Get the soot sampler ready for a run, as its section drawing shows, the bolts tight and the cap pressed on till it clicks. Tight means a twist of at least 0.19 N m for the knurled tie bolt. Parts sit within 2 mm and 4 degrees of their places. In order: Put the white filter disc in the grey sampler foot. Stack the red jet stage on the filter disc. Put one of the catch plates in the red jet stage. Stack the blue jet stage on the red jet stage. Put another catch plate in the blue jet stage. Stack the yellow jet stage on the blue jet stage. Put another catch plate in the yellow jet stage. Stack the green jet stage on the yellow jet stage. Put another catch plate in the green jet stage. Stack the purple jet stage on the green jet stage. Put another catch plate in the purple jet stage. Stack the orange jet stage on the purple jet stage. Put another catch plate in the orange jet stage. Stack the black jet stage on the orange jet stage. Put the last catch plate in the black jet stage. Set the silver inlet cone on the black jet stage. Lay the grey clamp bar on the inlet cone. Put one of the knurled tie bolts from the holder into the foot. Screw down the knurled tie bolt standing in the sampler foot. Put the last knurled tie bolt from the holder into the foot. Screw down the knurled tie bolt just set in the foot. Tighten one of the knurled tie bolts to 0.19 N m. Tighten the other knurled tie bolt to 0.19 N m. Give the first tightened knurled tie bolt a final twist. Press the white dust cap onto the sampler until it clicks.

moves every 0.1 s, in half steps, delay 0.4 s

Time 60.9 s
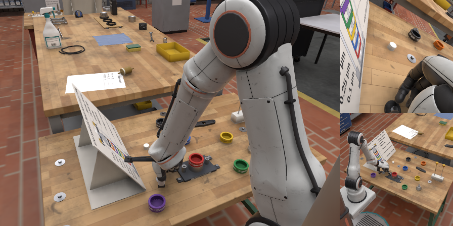C533 R496680414500600500503500600005t524547654i525586656m509561606r486557594l470555584e531525346

R502502499
hold
hold
hold
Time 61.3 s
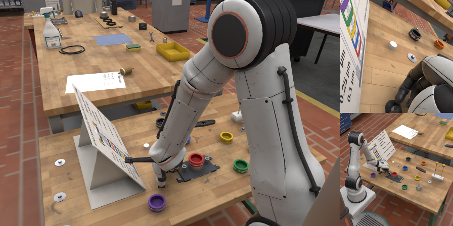C533 R496681414500600500503500600005t524547654i525586656m509561606r486557594l470555584e530525347

R502498499t500505500i500496500
hold
Ri500496500
Rt500503500i500495500
hold
Rt500498500i500499500
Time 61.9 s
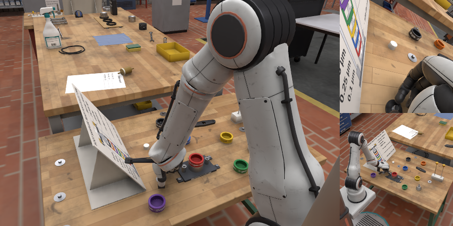C533 R496681415500600500503500600004t524548654i525585656m509561606r486557594l470555584e530525347

Rt500500499i500499499m500500499r500500499l500500499
Rt501502498i501497498m500499495r500500496l501500496
hold
Rt501503499i501497499m500500495r500500496l501501496
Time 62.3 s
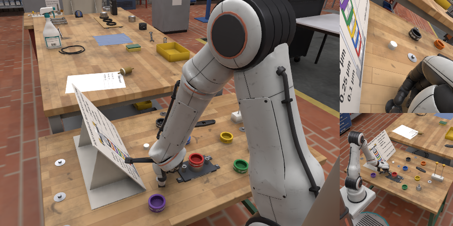C533 R496681415500600500503500600000t524552655i526581657m509561606r486557594l470555584e530525347

Ri500497499m500500495r500500496l501501496
Rr500500496
Rm500500496r500501496l500501497
R502498499t500503500m500500496r500501496l500501497
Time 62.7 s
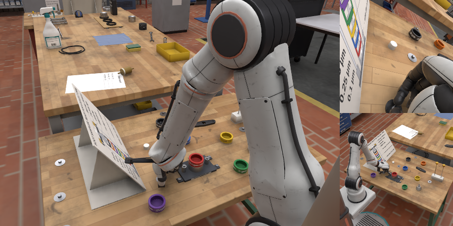C533 R496681415500600500503500600000t525552654i526580656m509561601r486557590l470555581e530525347

R502494499m500501496
R502490499t500503499r499501498l500501498
R502484499t500503499i501497499m500502498r499502498
R502478499
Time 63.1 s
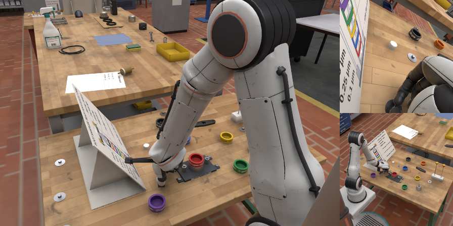C533 R496681415500600500503500600000t525552654i526580656m509561596r486557585l470557577e530525347

R502476499t500502499i500498499m500501501r500501500l500500501
R502476499m500500503r500500502l500499502
R500478500r500500503l501499503
R500484500m500499503
